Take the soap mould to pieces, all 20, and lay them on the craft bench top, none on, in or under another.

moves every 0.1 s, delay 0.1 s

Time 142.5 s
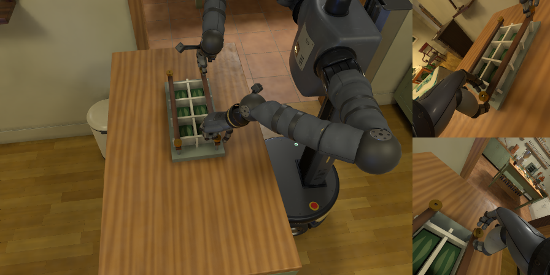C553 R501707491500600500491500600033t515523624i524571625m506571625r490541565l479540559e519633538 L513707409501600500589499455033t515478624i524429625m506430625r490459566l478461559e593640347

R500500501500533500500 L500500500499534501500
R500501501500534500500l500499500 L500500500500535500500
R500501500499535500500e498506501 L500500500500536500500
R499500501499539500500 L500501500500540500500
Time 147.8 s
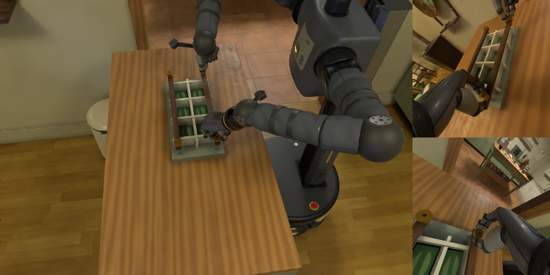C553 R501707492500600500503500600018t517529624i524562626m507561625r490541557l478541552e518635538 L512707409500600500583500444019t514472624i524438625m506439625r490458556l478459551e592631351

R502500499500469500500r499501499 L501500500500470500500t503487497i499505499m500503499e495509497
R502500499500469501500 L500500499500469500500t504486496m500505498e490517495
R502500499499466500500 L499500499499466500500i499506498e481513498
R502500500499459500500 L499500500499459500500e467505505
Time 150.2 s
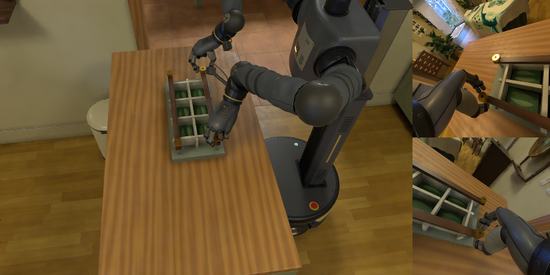C553 R501707491500600499401500517030t514524624i523570626m506569625r490542557l478541552e524629563 L512707409500600500567499574031t514477624i523432625m506431625r490458557l478459552e564624364

R500500500501553500500r500499506l500500503 L501500500500553500500m500499500l501501503e553528467
R500500500500549500500i500499500l500500503 L500499501500549501500r500500504e545512482
R500500500500544500500l500500502 L500499502500544501500r500500502l500500502e533496494
R500500501500539499500r500500502 L500499501500539500500r500500502e521484503
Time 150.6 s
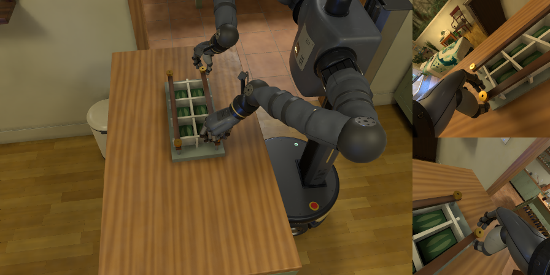C553 R501707491499600500443500582034t515523624i523572626m507571625r490540564l478540557e520629544 L512707409500600500600500504033t515477624i523430625m506429625r490459564l478460556e586634350

R500500501500533499500r500500501l501500501 L499499499501533500500e511480507
R500500500500529500500l501500501 L498499498501529500500l501500501
R500500500500528500500 L499499498500528500500
R500500500500530500500l500499501 L500501499500530500500
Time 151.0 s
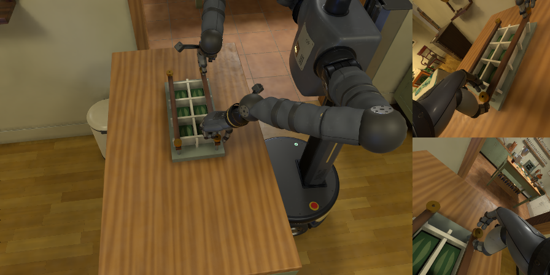C553 R501707491500600500494500600033t515523624i523571625m507571625r490540566l478540558e518633538 L512707410500600500588500452033t515478624i523430625m506429625r490459566l478460558e591628352

R500500500500532500500e498505496 L500501500500533500500l500501501
R500501500500534500500 L500500500500535500500
R499501501500538500500 L500500500500538500500
R500501502500543500500 L500500500500544500500
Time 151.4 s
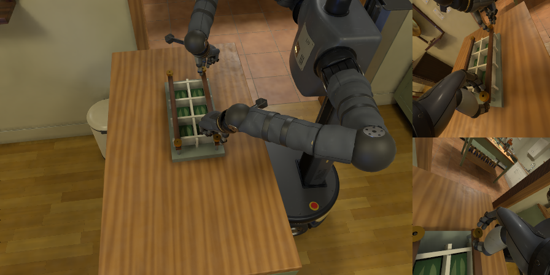C553 R501707491500600500542500591033t515523624i523571625m507571625r490540566l478539559e517636536 L512707409500600499555499416033t515478624i523430625m506429625r490459566l479461559e589639348

R500500501499548500500l501500500 L500499500500549500500
R500500501499551500500e500503521 L500499501500552500500
R500500501500553500500 L500500502500554500500
R500500501500554500500 L500500501500554500500
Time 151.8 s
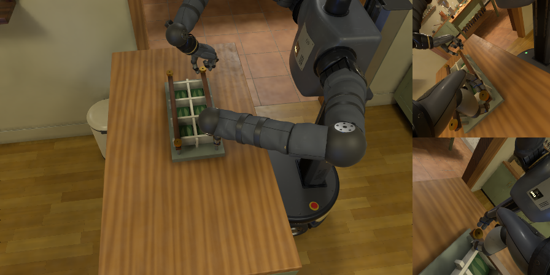C553 R501707491500600500587500549033t515523624i523571625m507571625r490540566l479539559e516639542 L512707409500600499496499400033t515478624i523430625m506429625r490459566l478461559e573639352

R500500501499553500500 L500500500500554500500
R501499501499553501500 L500500500500554500500
R501499501499554501500e517487544 L500500500499554500500
R501499501499554501500 L500500499499554500500
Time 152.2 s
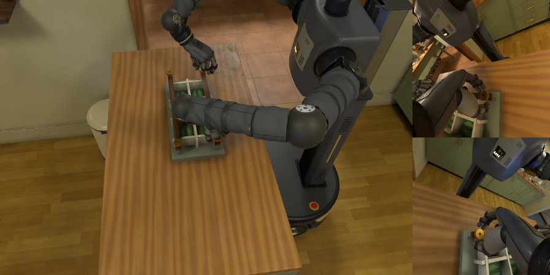C553 R501707491500600501592500460033t515523624i523571625m507571625r490540566l479539559e519638559 L512707409500600501417500444033t515478624i523430625m506429625r490459566l478461559e555637363

R501499500499545500500 L500500499499545500500
R501499500499524500500 L500500500498524500500
hold
hold
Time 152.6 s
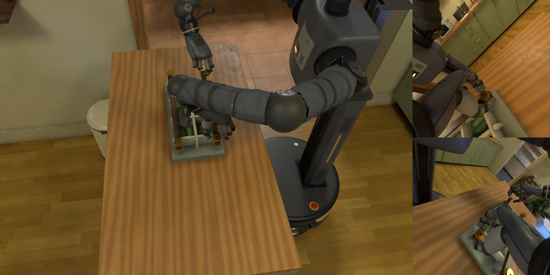C553 R501707492501600500550500414033t515523624i523571625m507571625r490540566l479539559e526632572 L512706410500600500400500503033t515478624i523430625m506429625r490459566l478461559e547636371

L500501498500500501500
L500500500
hold
hold
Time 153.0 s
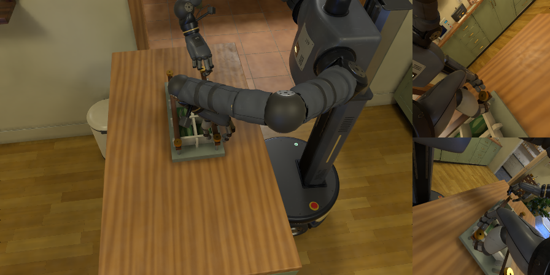C553 R501707491500600500550500414033t515523624i523571625m507571625r490540566l479539559e527632572 L512707409500600500400500504033t515478624i523430625m506429625r490459566l478461559e547635371

hold
R499501499 L500500499
L500500499
hold
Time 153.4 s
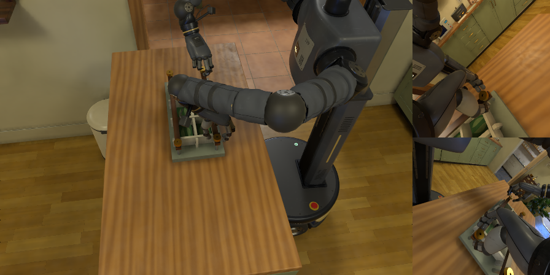C553 R501707491500600500550500414033t515523624i523571625m507571625r490540566l479539559e526632572 L512707409500600500400500504033t515478624i523430625m506429625r490459566l478461559e547635371

hold
R500500500500499500500t500502500i500498500m500497500 L500500500500499500500t500497500i500502500m500502500
R500500500500498500500t500504500i500495500m500495500 L500500500500498500500t500495500i500504500m500504500
R500500500500495500500t500504500m500495500 L500500500500495500500t500495500i500504500m500504500
R500499500500492500500t500504500i500495500m500494500 L500500500500492500500t500495500i500504500m500504500
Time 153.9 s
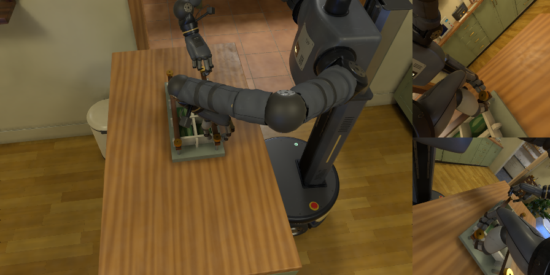C553 R501707491500600500553500415027t515525624i523568625m507568625r490540566l479539559e526633571 L512707409500600500400500501027t515474624i523432625m506432625r490459566l478461559e547635371

R500499500500486500500t500504500i500495500m500494500 L500500500500486500500t500496500i500504500m500504500
R500500500500479500500t500499500i500495500m500494500 L500500500500478500500t500496500i500502500m500505500
R500501499500465500500i500495500m500499499 L500500500501465500500t501500500i500501500m500501500
R500500499500452500500i500494500 L499500500501452500500t501495499i500502500m500502499
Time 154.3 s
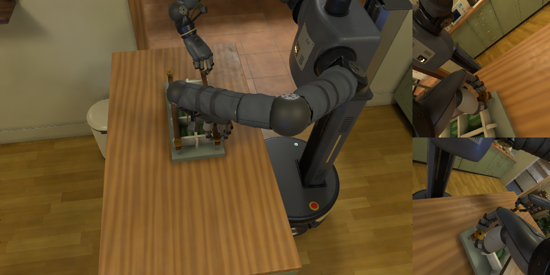C553 R501707491500600500574500433021t516526624i523562626m507563626r490540566l479539559e523635568 L512707409500600500404500473021t514471625i524435626m506435626r490459566l478461559e549636369

R500500499501447500500t500506499i500498499m500497499e485507455 L499501499500447500500t502490497i499505499m500504498r500500497l501499498
R500500500501446500500t500511498i499496498m499494498r500501498l500500498 L500501500500446500500t502487496i499507498m500505498
R500500501500446500500t501515497i499494497m499492498r500500497 L501500500500446501500t501489497i499508498m500506498r500500497l501499497
R500500500500446500500t500514497l501500497 L500500501500446501500t501489497i499509498m499506498r500500497
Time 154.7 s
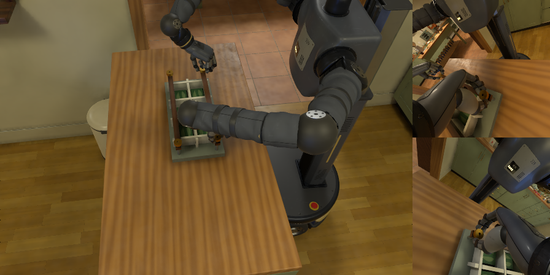C553 R501707491500600500600500508019t516527624i524562626m506561625r490540565l479539558e517639551 L512707409500600499454499411018t515469624i524435626m507436625r490459563l479460558e562638358

R500500500501445501500i499492498r500500497e500494470 L500500501501446500500l500500498
R501500500501446501500r500500497l501501498 L500500500501447500500t501488497i498507498r500500497l500500498
R501500499501452500500l500500498 L499500500500452501500l500500498
R500500499500458500500r500500497l500500498 L499500501500458501500r500499497l500499498e528495495
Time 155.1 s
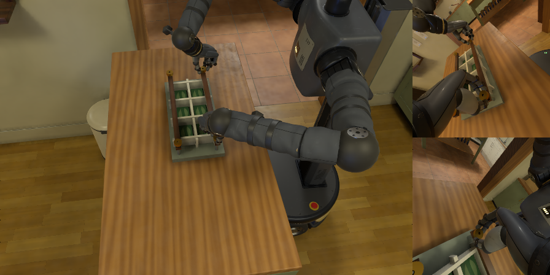C553 R501707491500600500563500578018t517528625i524562626m506560625r490540561l479540555e517638538 L512707409500600500532499405018t515469624i524436626m506437625r490460560l479460555e582641349

R499500499500463500500 L499500501500463500500
R500500499500469501500t498512497r500501497l500501498 L499500501500469500500m500503499r500499497l500499498e510474507
R500500499500473501500 L498501500500473500500
R500501500499475500500 L498501500500475500500
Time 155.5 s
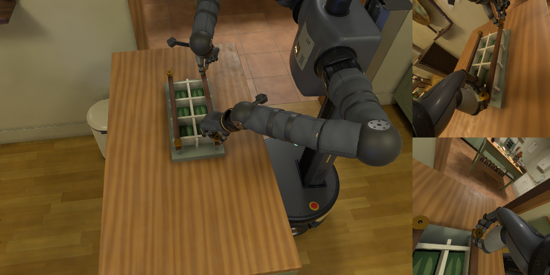C553 R501707491500600501515499599018t516528624i524563626m506560625r490540558l478540553e517635537 L512707409500600500576500435018t514471625i524437625m506438624r490459557l478459552e591635349

R500501499499476500500i498491497r500501499l500501498 L499501500500476500500t503486496r500499499l500499499
R500500499500475500500e504491505 L500501500499475500500e495478513
R500500499500474500500 L500501500499474499500e496505498
R501500499499473500500r500501499 L499501499500473500500e494520491
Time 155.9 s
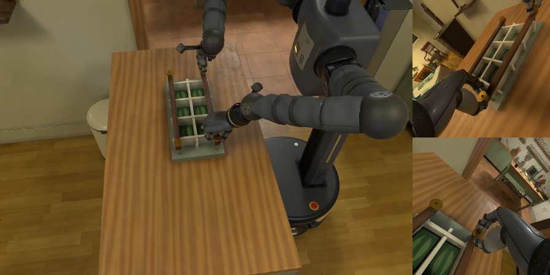C553 R501707492500600501477499597018t516528624i524562626m506561626r490541557l478541551e518633539 L513707409500600500594500467018t513471624i523438625m506437625r490458556l478458551e590622356

R501500499499473500500 L499501499500472500500e489521492
R500500499499465500500 L499501499499464500500e477516498
R500501499499455500500 L499501499499454500500e461502509
R501501499499449500500m500492497r499501499 L499501499499448500500
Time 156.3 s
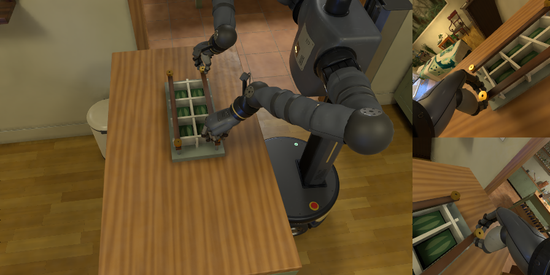C553 R501707492500600501433500574018t515529624i524562626m506561626r490542556l478541551e520630545 L513707409500600501599500517018t513470624i523437625m506437625r490458556l478458551e586630352

R501500499499446500500 L498501500499446499500
R501500499499445500500e514501550 L498501500499445499500e447479543
R502501499499445499500 L498500499499445499500e453497534
R502501498499447499500 L499500499499447499500
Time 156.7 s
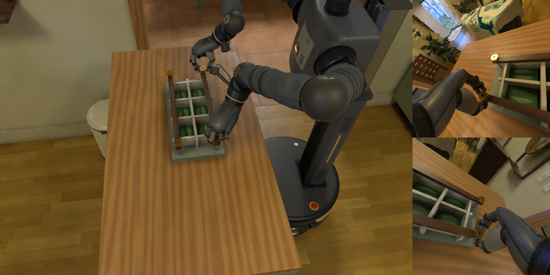C553 R500707492500600501400500502018t514529624i524562626m506561626r490543556l478541551e524629563 L512707409499600501555500584018t513470624i523437625m506437625r490458556l478458551e564621366

R502501499499450500500e519509544 L499501499499450499500t505486496r500499500e468502526
R502500499499459500500e517502530 L499500500499459499500
R502500499499478500500 L499501499499478499500
hold
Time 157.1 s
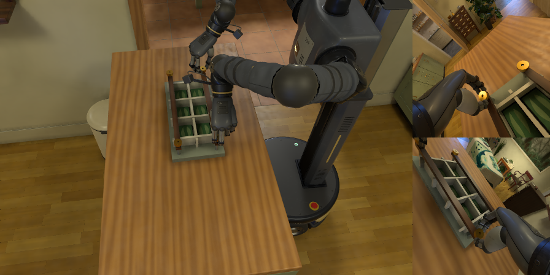C553 R500707491499600501420500440018t514528624i524562626m506561626r490543556l478541551e532632580 L512707409499600500492500600018t513470624i523437625m506437625r490457556l478458551e551622377

hold
R502501499499502499500t501510497i499493498m500493497 L499500499500503499500t504488497i499504499m501503499
R502501499499506499500t500504499i500497499m500497499 L500500500500507499500t502495499i500502500m500501500
R502500499499516499500t500499500i500501500m500501500 L499501500500516499500t500501500i500499500m500499500
